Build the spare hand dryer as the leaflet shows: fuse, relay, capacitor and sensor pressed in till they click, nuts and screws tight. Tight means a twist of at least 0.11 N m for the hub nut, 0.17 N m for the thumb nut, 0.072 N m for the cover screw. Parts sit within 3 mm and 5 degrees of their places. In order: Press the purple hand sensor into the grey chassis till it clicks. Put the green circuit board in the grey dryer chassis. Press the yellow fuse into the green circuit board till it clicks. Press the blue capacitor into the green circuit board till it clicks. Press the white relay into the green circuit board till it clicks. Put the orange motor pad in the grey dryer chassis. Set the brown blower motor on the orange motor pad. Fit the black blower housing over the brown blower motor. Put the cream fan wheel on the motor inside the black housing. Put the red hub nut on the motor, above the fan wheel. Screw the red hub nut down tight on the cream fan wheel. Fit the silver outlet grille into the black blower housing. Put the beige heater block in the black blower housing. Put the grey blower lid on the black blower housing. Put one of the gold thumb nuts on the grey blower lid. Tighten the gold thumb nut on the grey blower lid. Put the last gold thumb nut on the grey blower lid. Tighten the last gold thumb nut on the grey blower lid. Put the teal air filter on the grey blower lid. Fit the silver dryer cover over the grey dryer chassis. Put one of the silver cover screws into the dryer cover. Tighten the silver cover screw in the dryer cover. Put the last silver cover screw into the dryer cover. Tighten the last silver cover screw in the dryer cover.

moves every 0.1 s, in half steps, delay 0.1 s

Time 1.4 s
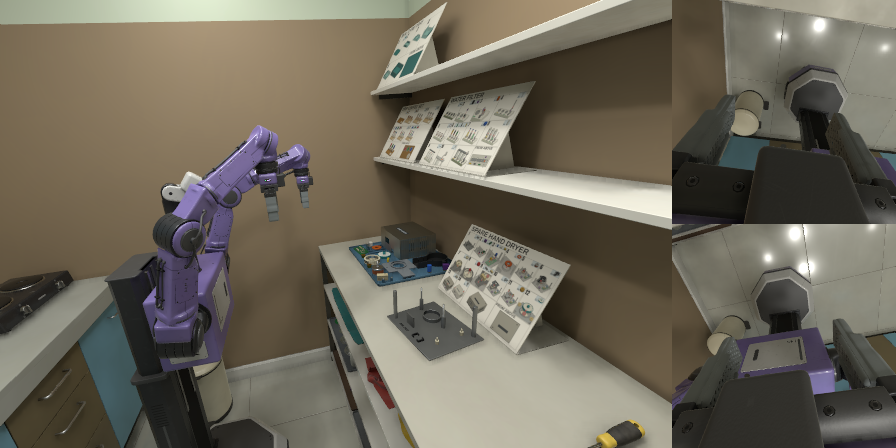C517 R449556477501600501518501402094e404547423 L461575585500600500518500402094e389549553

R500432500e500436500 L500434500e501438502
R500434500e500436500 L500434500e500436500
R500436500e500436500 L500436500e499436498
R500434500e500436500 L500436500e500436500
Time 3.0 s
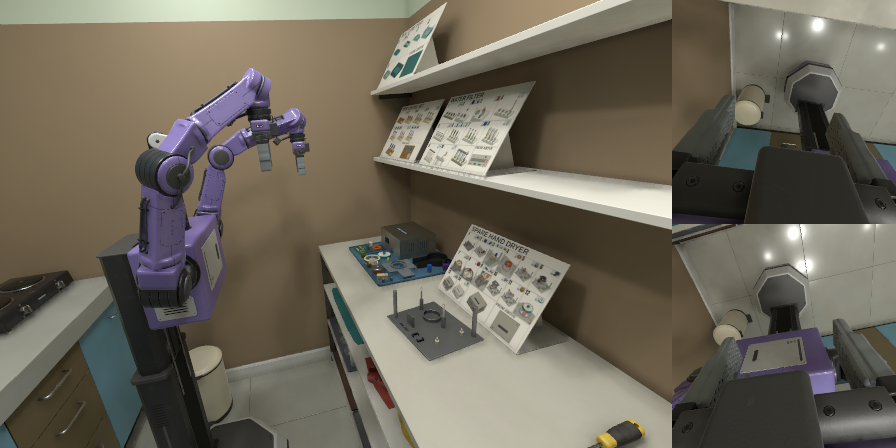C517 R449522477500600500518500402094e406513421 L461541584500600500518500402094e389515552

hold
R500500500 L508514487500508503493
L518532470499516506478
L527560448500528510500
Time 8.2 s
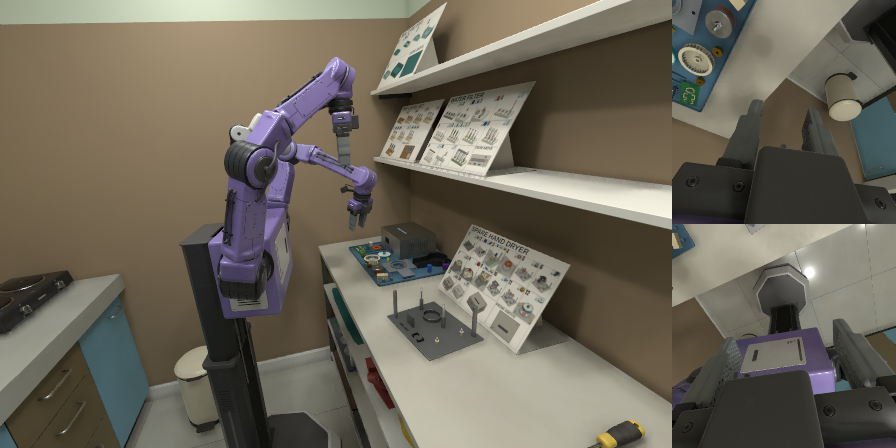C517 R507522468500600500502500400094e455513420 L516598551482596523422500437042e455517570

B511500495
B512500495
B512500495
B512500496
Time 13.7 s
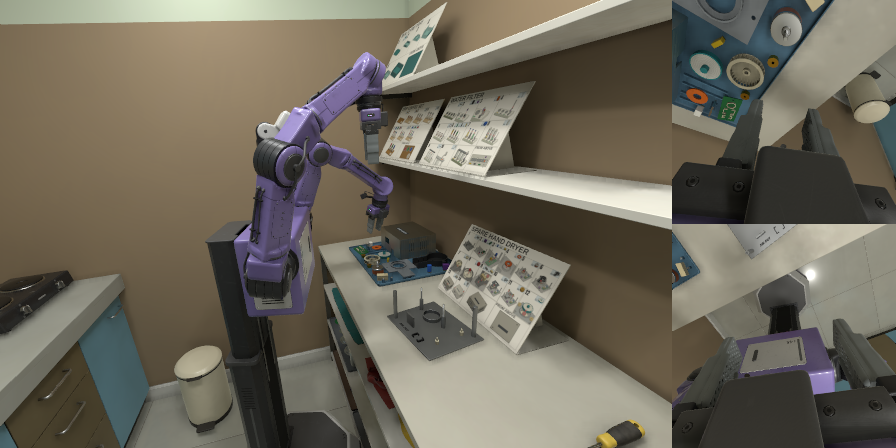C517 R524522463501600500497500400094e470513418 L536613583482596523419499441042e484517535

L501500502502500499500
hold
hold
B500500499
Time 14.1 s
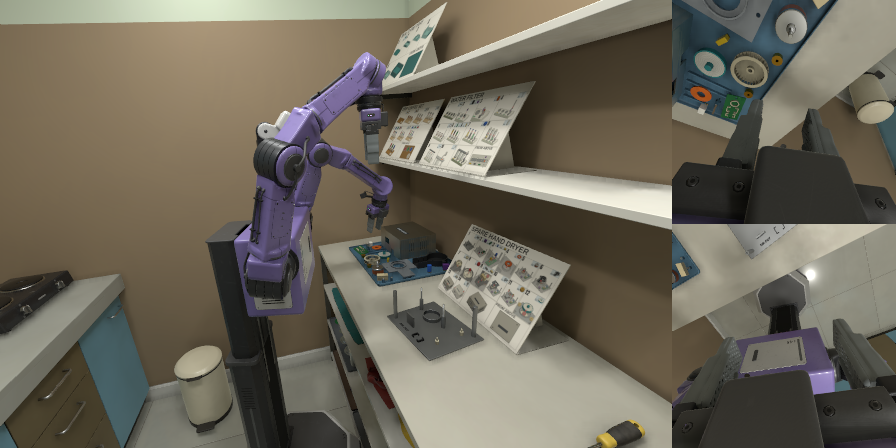C517 R524522464501600500496500400094e470513418 L536613584483595524419500441042e484517534

B496500490
B489500473
B481501453
R491498494 L495496496 B476501440
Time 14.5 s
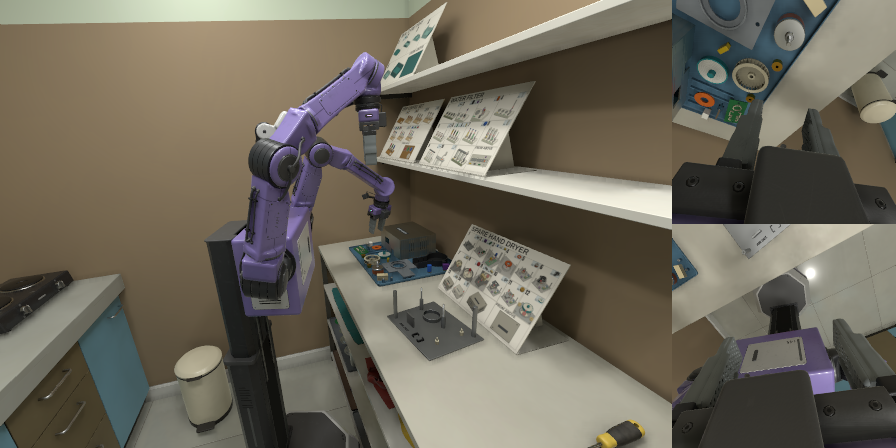C517 R520522459500600500490500401094e462513417 L540614578484595525415500447042e483517532

L494494495 B473501436
B475501441
B480501451
B488500469
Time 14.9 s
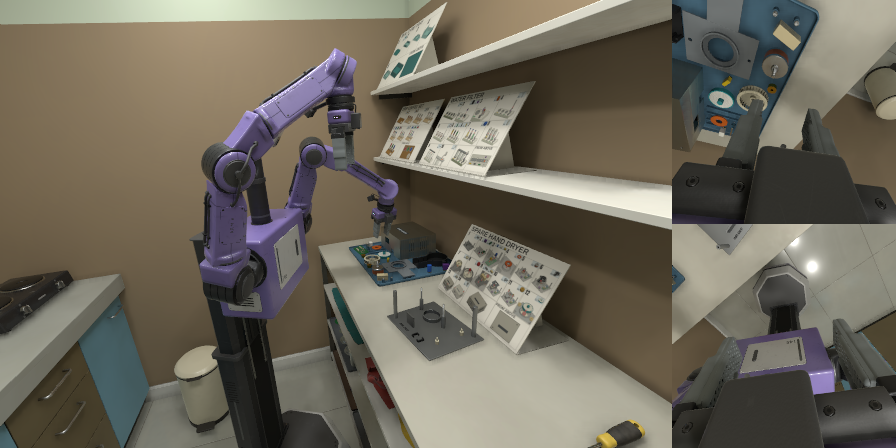C517 R502522445501600500474501404094e440513414 L542612560489595528408501462042e480517524

B495500487
R510502503 L505504504 B499500493
B500500488
B500500477
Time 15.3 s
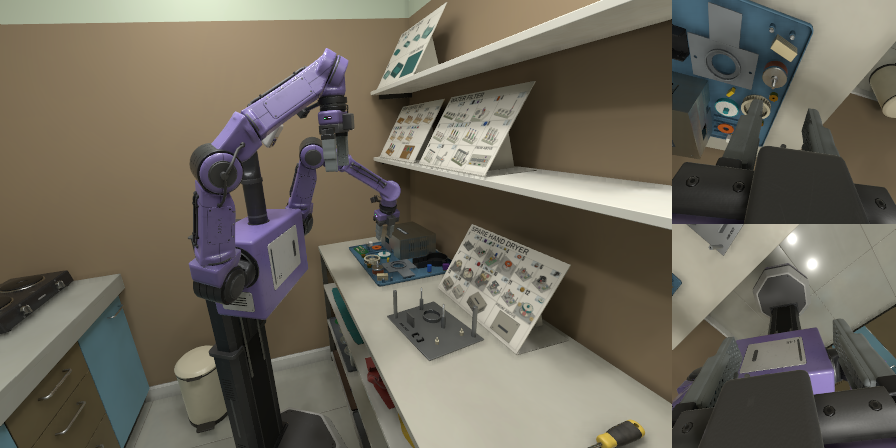C517 R501522444500600500470500405094e436513414 L545613556490595528406500465042e480517523

R493498497 L496498498 B500500467
B500500458
L499498496 B500500450
B500500443
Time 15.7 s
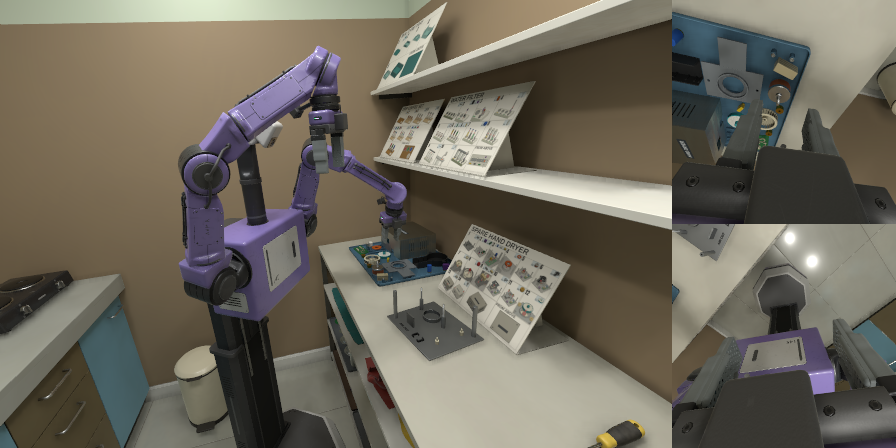C517 R494522434501600500458500409094e428513413 L552613539494596529403500478042e484517516

R502500499 B500500436
R499500498 L500500497 B500500430
B500500425
B500500420
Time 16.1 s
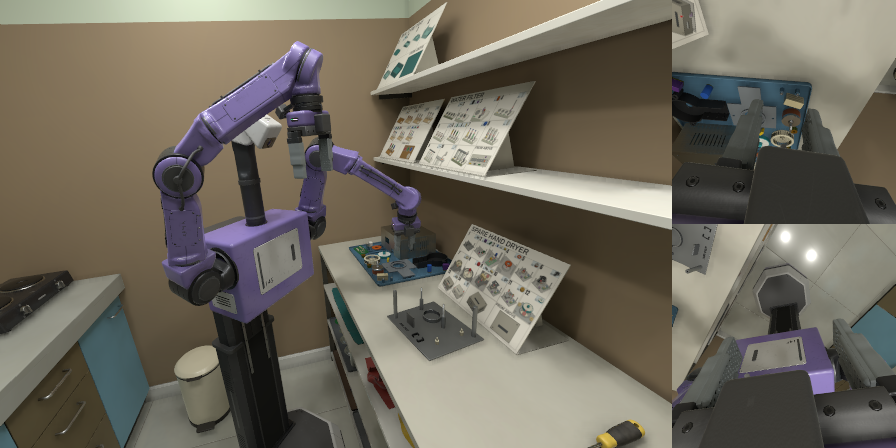C517 R484522422500600500443500418094e414513414 L559613516499596530400500495042e488517504

B500500417
B500500414
B500500412
B500500411
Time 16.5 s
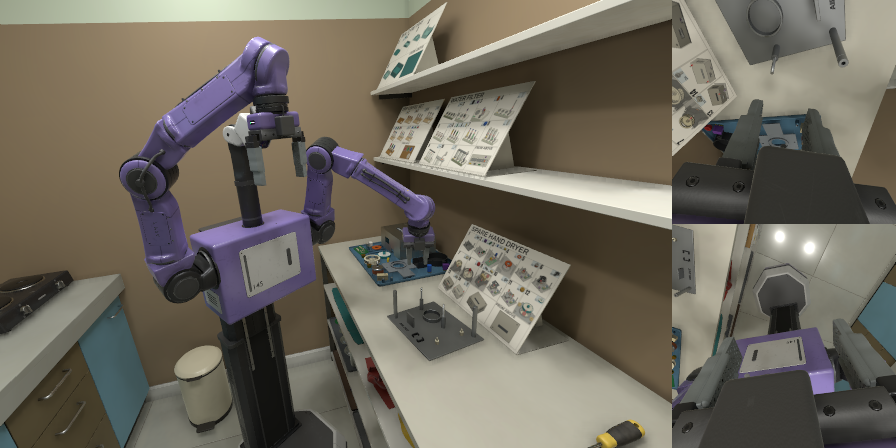C517 R464522408500600500423500437094e396513418 L562613478507595529402500522042e490517487

B500500412
B500500413
B500500415
B500500418
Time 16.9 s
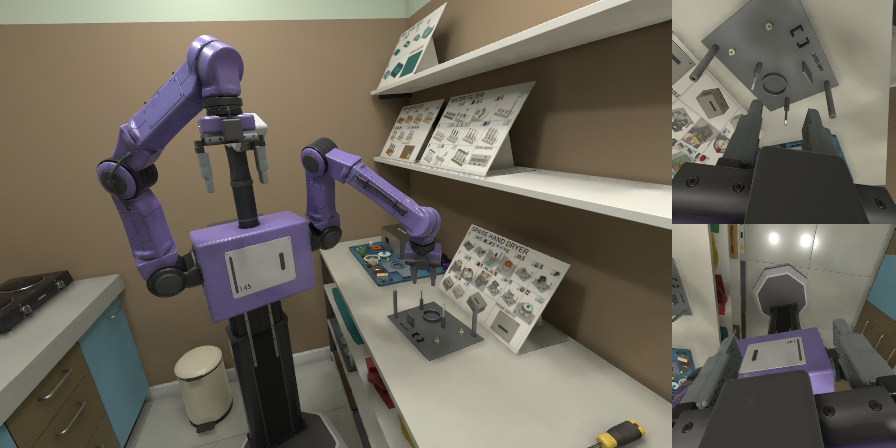C517 R445522401500600500411500455094e380513426 L556613448513595527409500542042e488517471

B500500422
B500500427
B500500432
B500500439
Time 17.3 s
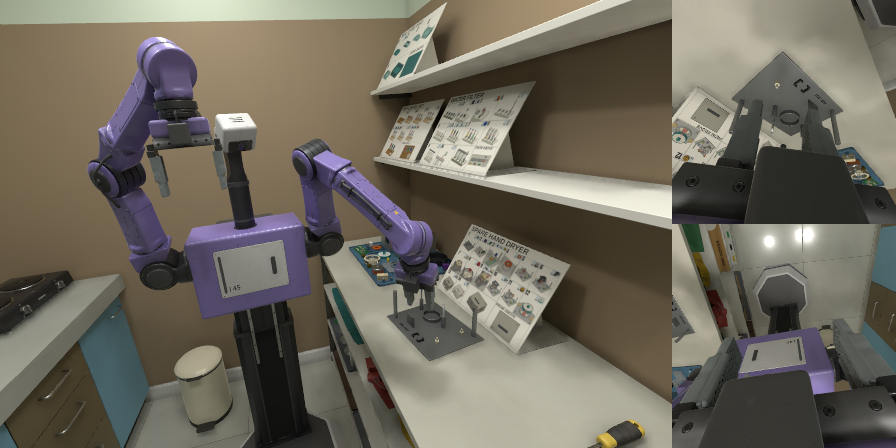C517 R427522398500600500403500474094e368513437 L545613421518595524420500560042e483517457

B500500446
L501500502 B500500454
B500500462
R503500500 B500500471
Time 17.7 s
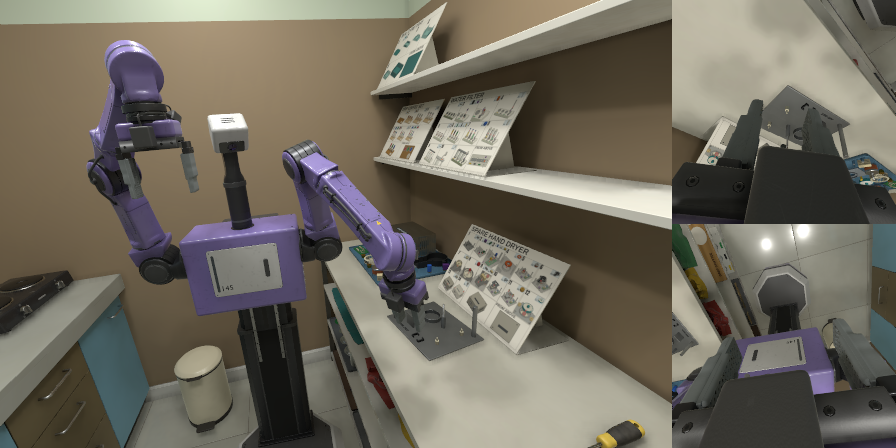C517 R414522398500600500401500488094e361513445 L535613405521595521429500571042e478517450

L502500503 B500500480
B500500489
R503500500 B495500497
B483500500
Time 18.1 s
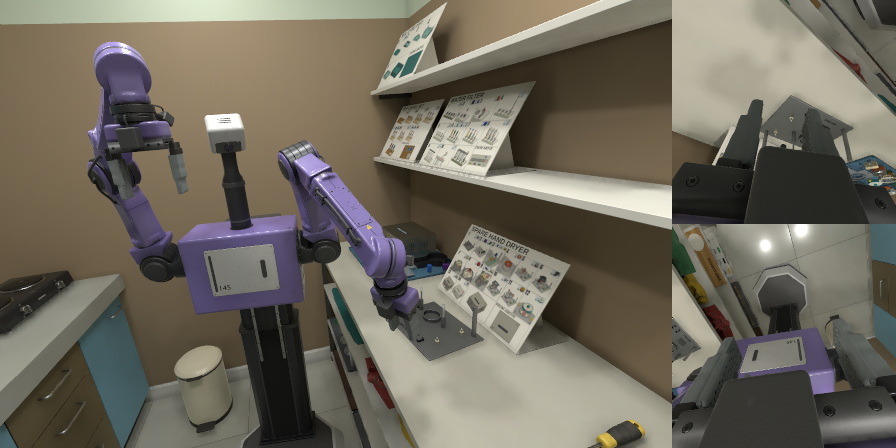C517 R411522399500600500400500492094e360513448 L532613401522595520432500573042e477517448

B467500501
B454500500
B449500501
B452500500
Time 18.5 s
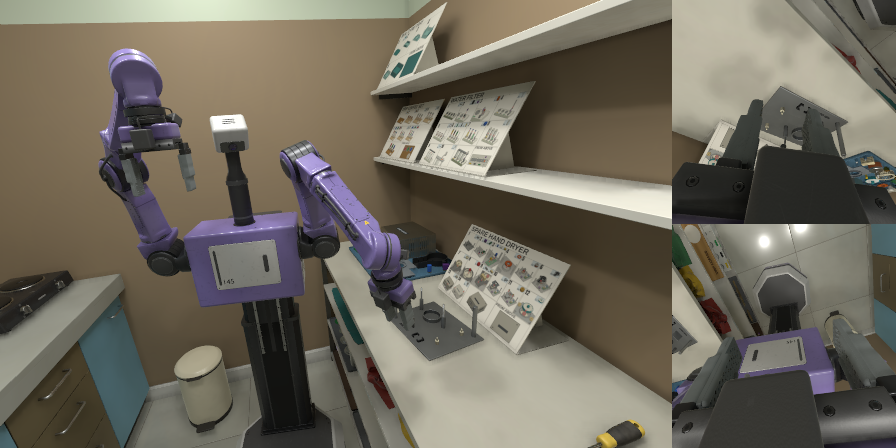C517 R410522419500600499400500491094e359513464 L530613421522596520432500573042e476517464

B464500500
L502504489 B481500500
B495500505
B500500515
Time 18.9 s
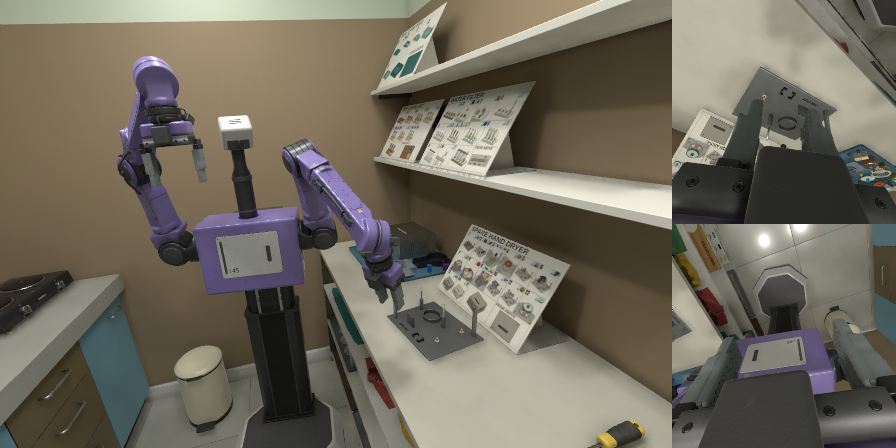C517 R410522425500600499400500491094e358513473 L530613429522596520432500573042e475517474

B501500529
R503498508 L503498508 B500500543
B500500554
R506498508 B500500564
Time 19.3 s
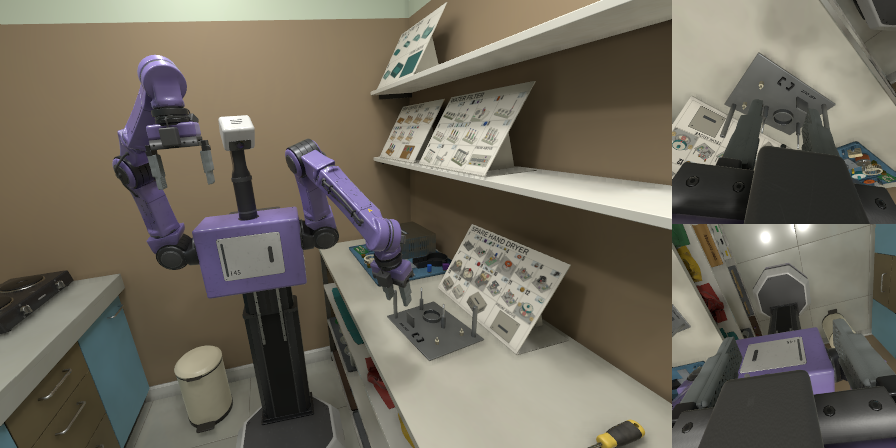C517 R421522425500600499402500478094e363513467 L540613444519596523423500564042e479517480

L503502500 B500500572
B500500578
B500500581
B500500582
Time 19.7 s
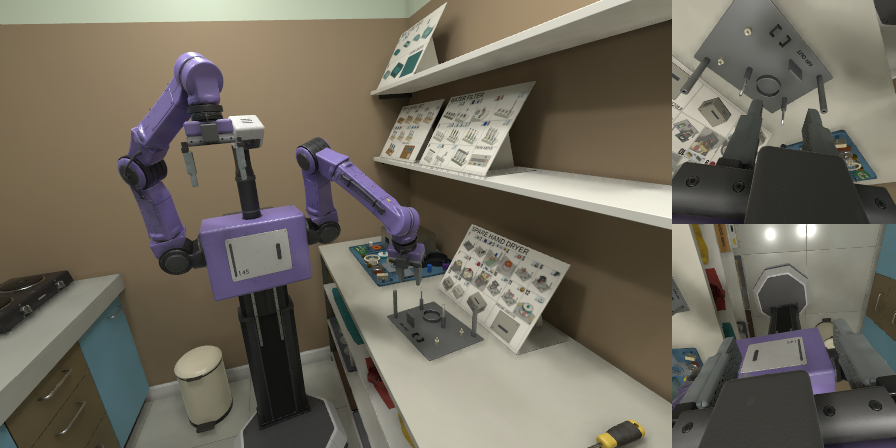C517 R439522425500600500408500460094e374513456 L552613467514595526412500548042e485517494

L499498506 B500500581
B500500577
B500500572
B500500564
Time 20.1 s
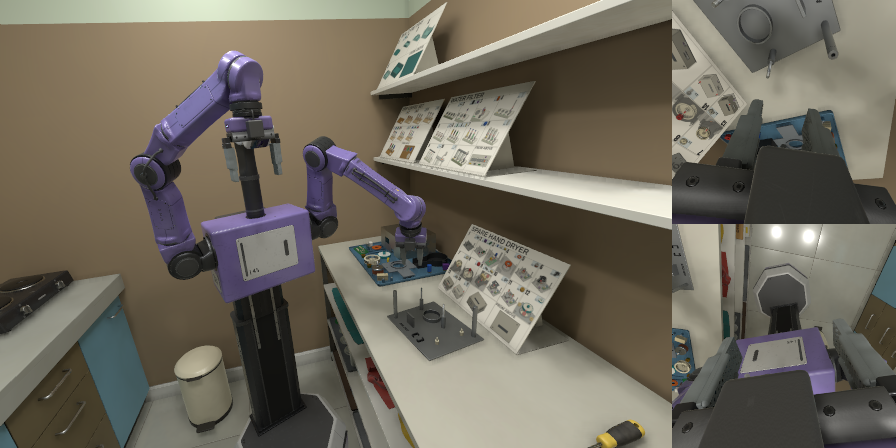C517 R457522433500600500419500441094e388513447 L559613498508596528404500527042e488517508

B500500554
L499500498 B500500542
B500500530
B500500517
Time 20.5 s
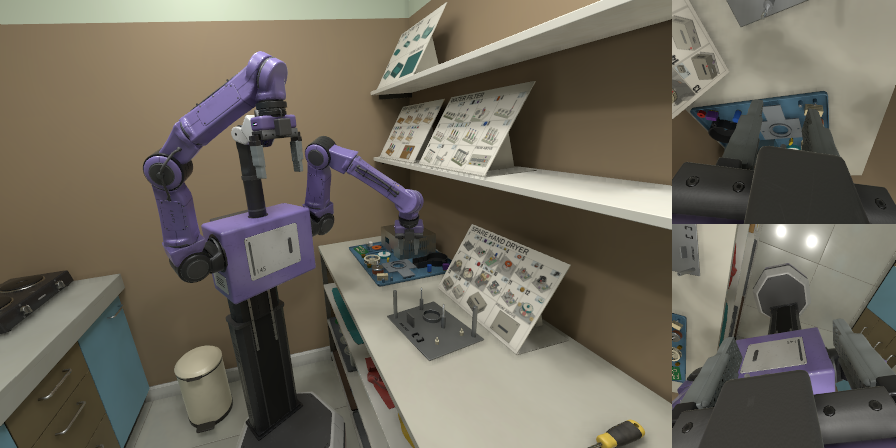C517 R468522438500600500428500431094e397513443 L560613516505596529401500515042e488517517

R496500495 L499498496
R496500495
L499498496
hold
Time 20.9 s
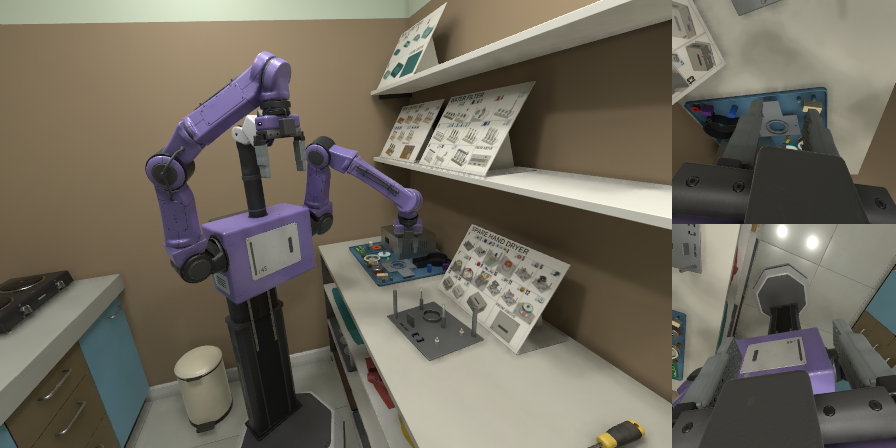C517 R468522438501600500428500430094e398513443 L560613517504595529401500514042e488517518

hold
hold
hold
hold
L517510517497500500500
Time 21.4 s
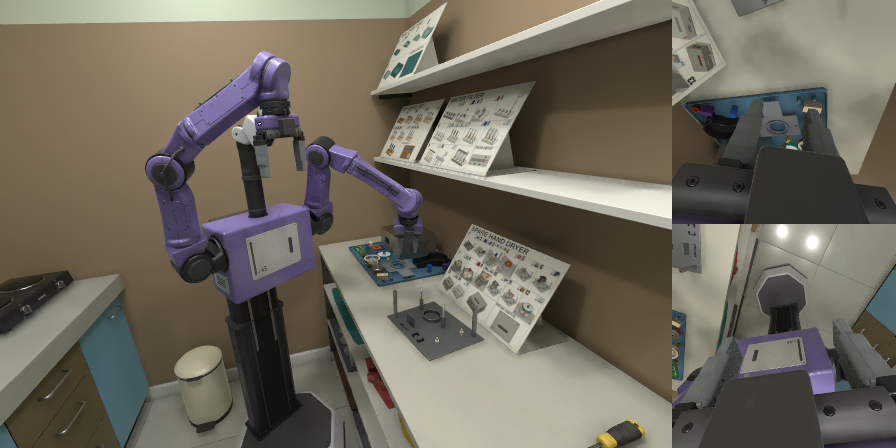C517 R468522438501600500428500430094e398513443 L560613516504595529401500514042e488517517

L537522537496500501500
L561536564491500501500
L580548583488502501500
L592556596487502502500
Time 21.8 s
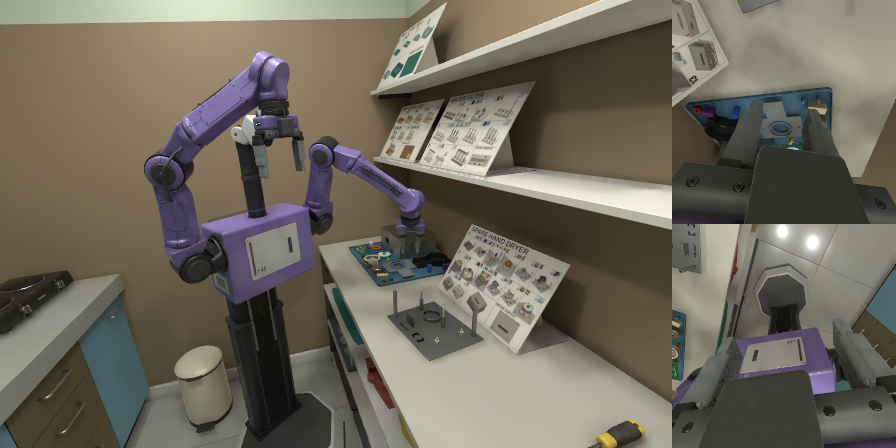C517 R468522438501600500428500430094e398513443 L567617523504597526401500514042e496517521

L597558603487502502500
L598560605487500502500
L598560605486500501500
L598560605486500501500
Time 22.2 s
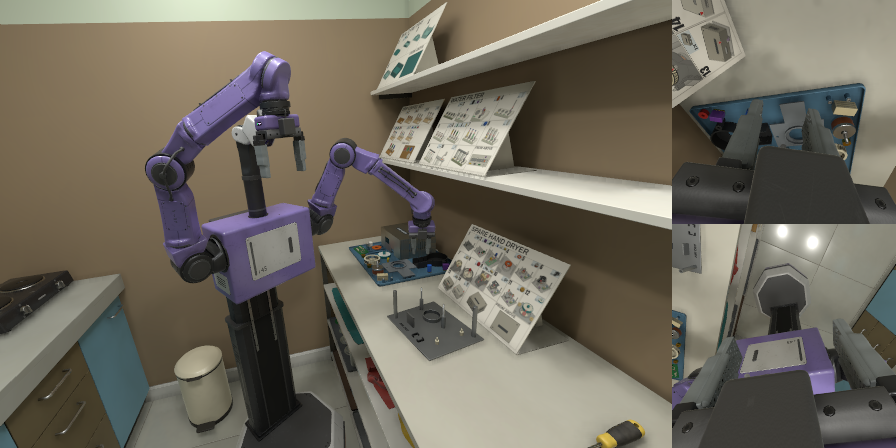C517 R468522438501600500428500430094e398513443 L582626539502598518401499514042e514522533

L598560605486502501500
L599560606487502499500e589570582
L598558605487502499500e583580581
L598558605487500499500e579590581
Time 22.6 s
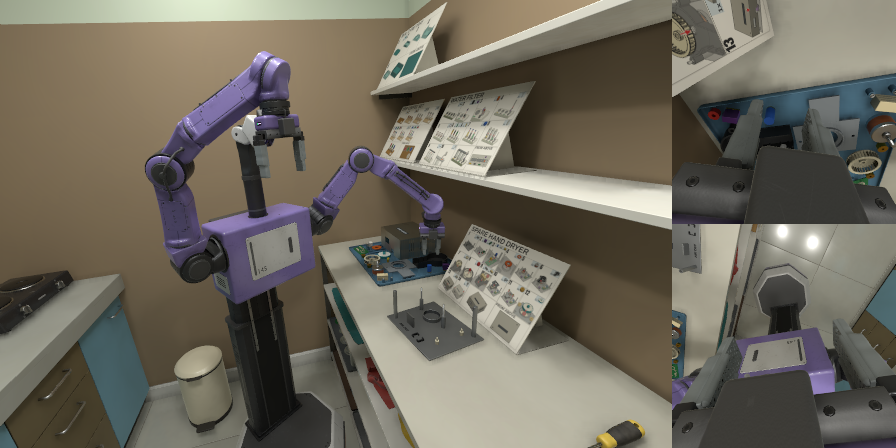C517 R468522438501600500428500430094e398513443 L595634552501599512401499515042e528532546

L598558602486500501500e572602583
L594556600486500501500
L588554594487502499500
L572542579490500500500
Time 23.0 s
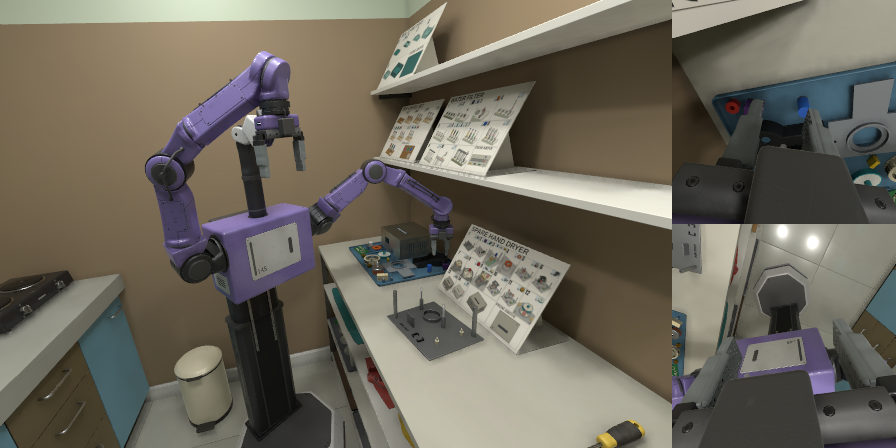C517 R468522438501600500428500430094e398513443 L610643567500600504401499515042e539548558

L553530560493500497500
L531516537496500498500
hold
hold
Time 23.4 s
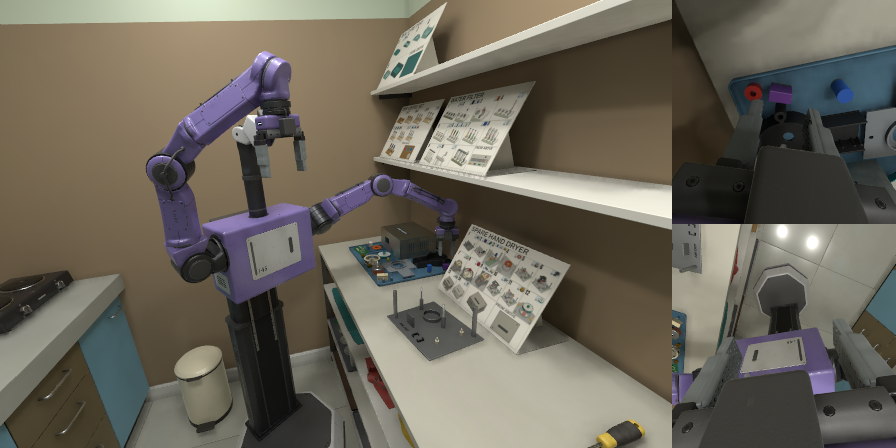C517 R468522438501600500428500430094e398513443 L618648577499600500401499516042e543559563

hold
hold
hold
L500524500500498500500
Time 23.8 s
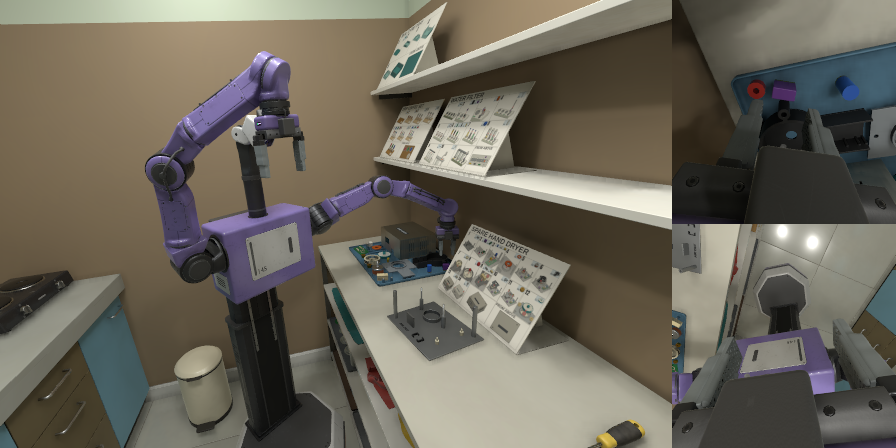C517 R468522438501600500428500430094e398513443 L618648577500600500401500516042e543559563

L500546500500496500500
L500566500
L501572502500496500500
L501566502
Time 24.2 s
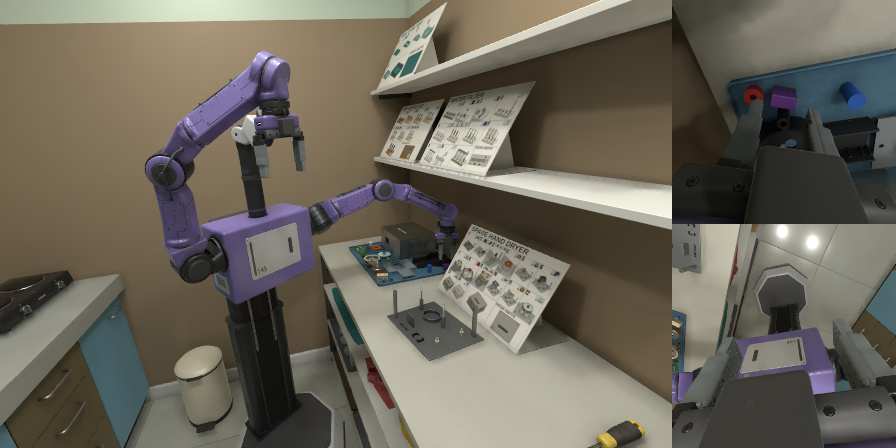C517 R468522438501600500428500430094e398513443 L619657577500600500401500514042e544564563

L498554501
L500534500
hold
hold
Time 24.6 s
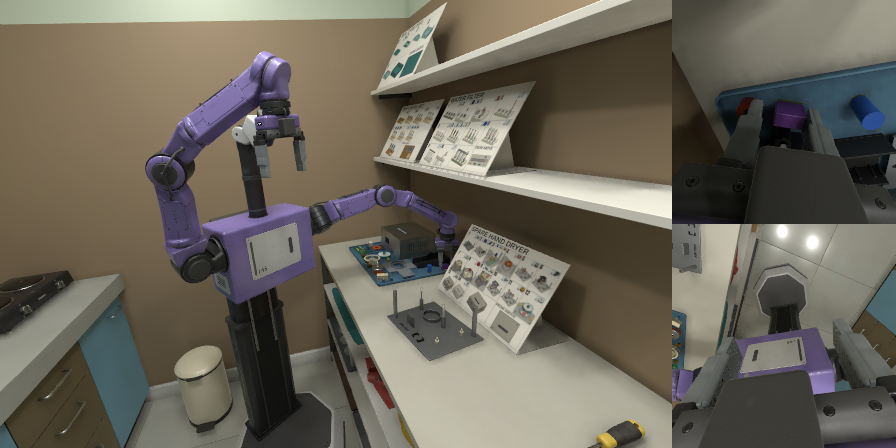C517 R468522438501600500428500430094e398513443 L618663577500600500401500513042e546569563

L500502500500500500460
L500502500500500500460
L500500500500500500469
hold
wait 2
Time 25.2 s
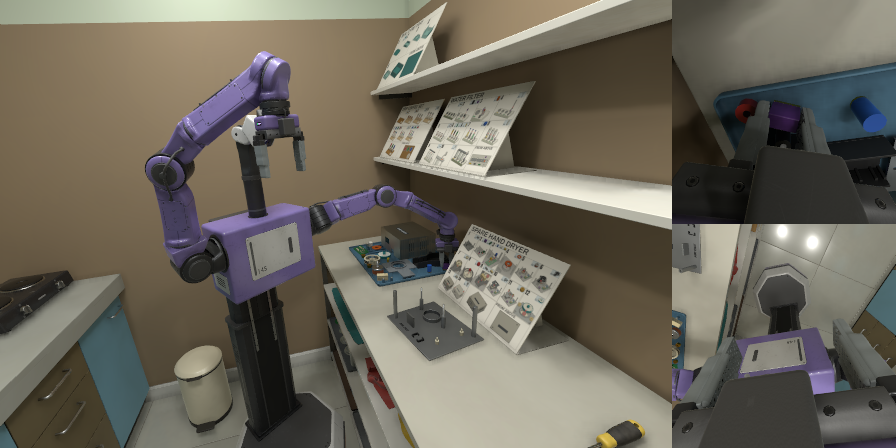C517 R468522438501600500428500430094e398513443 L618663577500600500401500513030e546569563

L500476500
L500452500
L500436500
L499438498
L499456498
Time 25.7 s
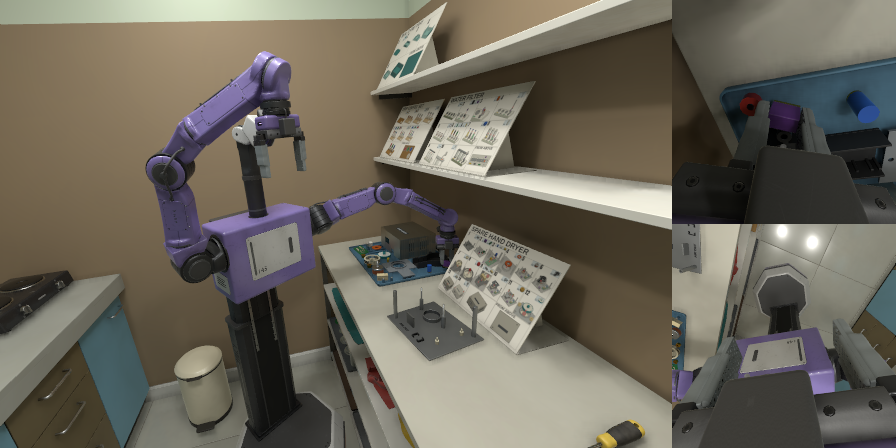C517 R468522438500600500428500430094e398513443 L619657577500600500401500514030e544564563

L499476498500500500500
hold
hold
L500498500
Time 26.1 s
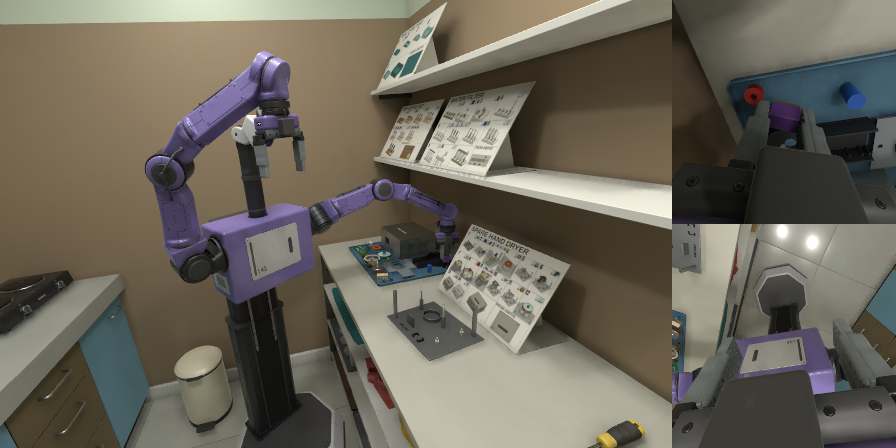C517 R468522438500600500428500430094e398513443 L618652577500600500401500513030e544562563

hold
L498496497500498500500
L489488481500490500500
L477476458500480500500
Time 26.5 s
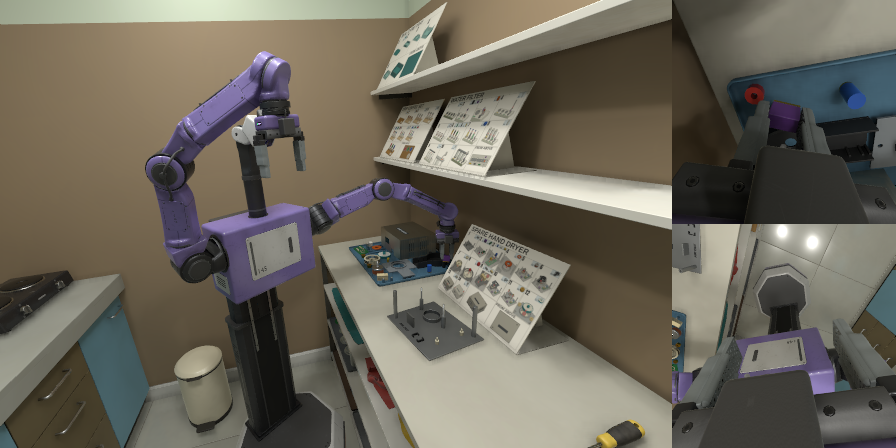C517 R468522438501600500428500430094e398513443 L618652577500600500401500513030e543561563

L463460428500466500500
L449444406500454500500
L437434392500446500500
L432432386500442503500
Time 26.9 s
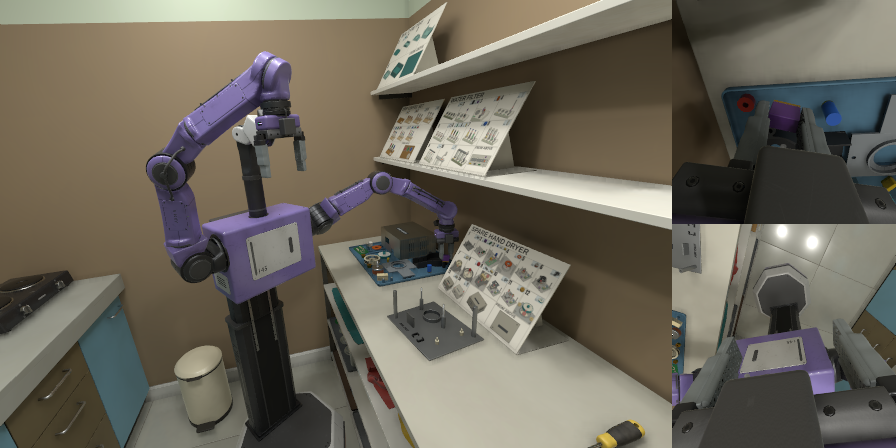C517 R468522438500600500428500430094e398513443 L613647566501600500400501495030e539548556

L431436384500440503500
L432446382500438503500e448426407
L431464377498436501500e449438401
L428482372498434501500e449454399
